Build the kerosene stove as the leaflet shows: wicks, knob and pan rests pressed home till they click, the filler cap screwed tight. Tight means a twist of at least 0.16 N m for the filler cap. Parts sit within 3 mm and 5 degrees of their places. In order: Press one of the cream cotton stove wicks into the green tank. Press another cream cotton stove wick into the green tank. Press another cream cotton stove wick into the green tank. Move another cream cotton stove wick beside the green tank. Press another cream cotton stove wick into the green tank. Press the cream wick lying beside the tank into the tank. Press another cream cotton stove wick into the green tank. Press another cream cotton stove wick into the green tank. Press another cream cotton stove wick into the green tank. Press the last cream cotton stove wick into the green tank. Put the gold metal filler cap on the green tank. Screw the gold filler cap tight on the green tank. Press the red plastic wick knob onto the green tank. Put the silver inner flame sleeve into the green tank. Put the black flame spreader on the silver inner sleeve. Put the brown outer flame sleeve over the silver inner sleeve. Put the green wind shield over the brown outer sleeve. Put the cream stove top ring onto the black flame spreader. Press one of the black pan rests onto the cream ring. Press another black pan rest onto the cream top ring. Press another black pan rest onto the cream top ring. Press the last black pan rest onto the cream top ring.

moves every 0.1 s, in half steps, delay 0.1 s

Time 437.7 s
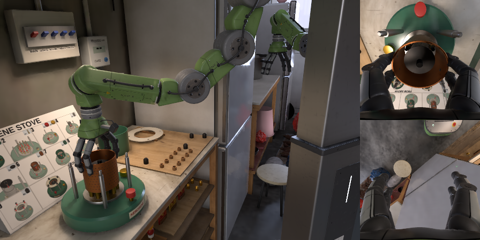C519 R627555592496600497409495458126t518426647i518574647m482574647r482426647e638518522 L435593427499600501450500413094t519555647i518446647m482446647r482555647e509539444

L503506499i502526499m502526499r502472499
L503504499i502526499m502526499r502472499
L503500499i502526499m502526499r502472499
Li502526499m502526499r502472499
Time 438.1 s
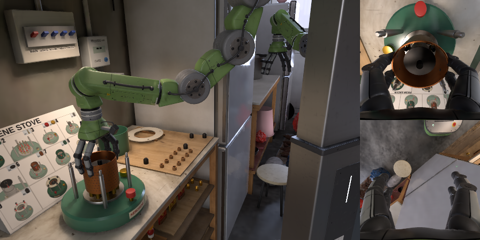C519 R627555592496600497409495458126t518426647i518574647m482574647r482426647e638518522 L435594427499600501450501413094t519555647i518446647m482446647r482555647e510539444

Li502526499m502526499r502472499
L503498499i502526499m502526499r502472499
L503504499i502526499m502526499r502472499
L503510499i502526499m502526499r502472499
L503508499i502526499m502526499r502472499
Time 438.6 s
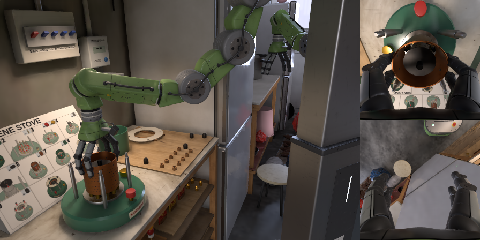C519 R627555592496600497409495458126t518426647i518574647m482574647r482426647e638518522 L435596427499600501450500413094t519555647i518446647m482446647r482555647e510539444

Li502526499m502526499r502472499
Li502526499m502526499r502472499
Li502526499m502526499r502472499
Li502526499m502526499r502472499
L503504499i502526499m502526499r502472499
L503510499i502526499m502526499r502472499
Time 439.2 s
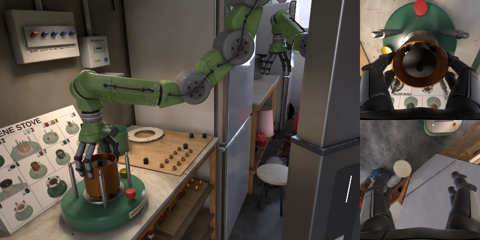C519 R627555592496600497409495458126t518426647i518574647m482574647r482426647e638518522 L435596427499600501450500413094t519555647i518446647m482446647r482555647e510540444

Lt498486500i502526499m502526499r502472499
Li502526499m502526499r502472499
Li502526499m502526499r502472499
Li502526500m502526500r502472500
L503498499i502526500m502526500r502472500
L503502499i502526499m502526499r502472499
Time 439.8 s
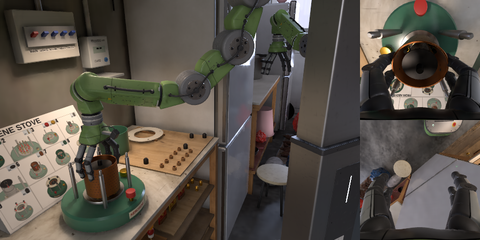C519 R627555592496600497409495458126t518426647i518574647m482574647r482426647e638518522 L435598427499600501450500413094t518556647i518446647m482446647r482555647e510540444

L503504499i502526499m502526499r502472499
Li502525499m502526499r502472499
Li502525499m502526499r502472499
Li502526500m502526499r502472499
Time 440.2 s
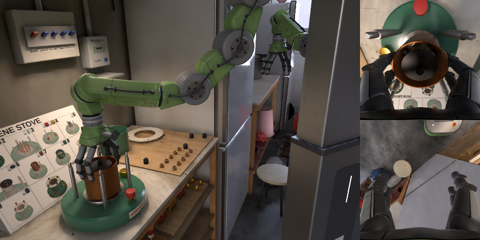C519 R627555592496600497409495458126t518426647i518574647m482574647r482426647e638518522 L435599427499600501450500413094t518556647i518446647m482446647r482555647e510540444

Li502525500m502526499r502472499
Li502525499m502526499r502472499
L503500499i502526499m502526499r502472499
Li502526499m502526499r502472499
L503500499i502525499m502526499r502472499
Li502525499m502526499r502472499
Lt500485501i502525499m502526499r502472499
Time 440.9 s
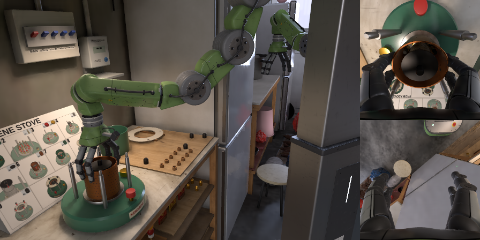C519 R627555592496600497409495458126t518426647i518574647m482574647r482426647e638518521 L435599427498600502450501413094t518556647i518446647m482446647r482555647e510540444

Li502525499m502526499r502472499
Li502525499m502526499r502472499
L501500498i502525499m502526499r502472499
L501502498i502526499m502526499r502472499
Li502526499m502526499r502472499
L503502499i502526499m502526499r502472499
Li502525499m502526499r502472499
Li502525499m502526499r502472499
Li502525499m502526499r502472499
L503500499i502526499m502526499r502472499
L503498499i502525499m502526499r502472499
Li502525499m502526499r502472499
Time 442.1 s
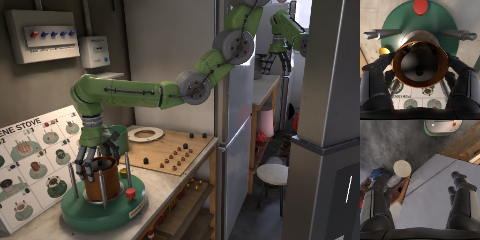C519 R627555593496600497409495458126t518426647i518574647m482574647r482426647e638518522 L435599427498600502450501413094t519556647i518446647m482446647r482555647e510540444

Li502525499m502526499r502472499
Li502525499m502526499r502472499
Li502525499m502526499r502472499
Lt499487501i502525499m502525499r502474499
Lt499495501i502514501m502515501r502484501
Lt499514498i501489500m501490500r501509500
Lt499532489i500467492m500468492r500531492
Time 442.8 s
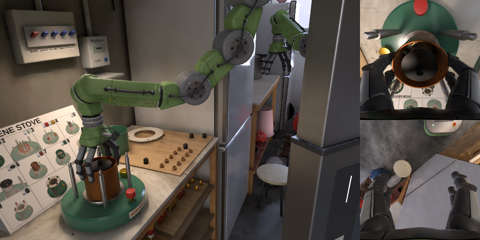C519 R627555592496600497409495458126t518426647i518574647m482574647r482426647e638518521 L435599427498600502450501413095t519557647i518446647m482445647r482556647e510540444

Lt500536485i500460486m500460486r500539486
Lt501529483i500464482m500464482r500536482
hold
Lt500510492
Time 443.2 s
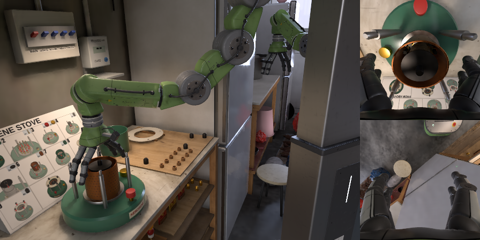C519 R627555592496600497409495458126t518426647i518574647m482574647r482426647e638518521 L435599427499600501450501413126t519595634i518400631m482401631r482599631e510540444

hold
hold
L503486499t500497502i500503502m500503502r500497502
L502472501t500492507i500510506m500510506r500490506
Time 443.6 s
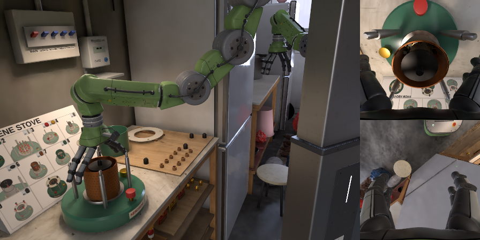C519 R627555592496600497409495458126t518426647i518574647m482574647r482426647e638518522 L435598427499600501450501413126t518600628i518399630m482399630r482600630e510540444

L501458498t500488510i500513508m500513509r500487509
L501448498t500489509i500511507m500512508r500489507
L504448498t500494505i500503502m500503502r500497502
L503452499t500497502i500504502m500503502r500497502
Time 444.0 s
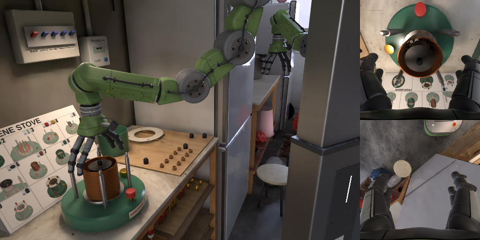C519 R627555592496600497409495458126t518426647i518574647m482574647r482426647e638518521 L435588427498600501450500413126t518588638i518411638m482412638r482588638e509538444

L503466499t500497501i500507503m500507503r500493503
L503480499t500499500i500503501m500502501r500498501
hold
L501496498i500498500
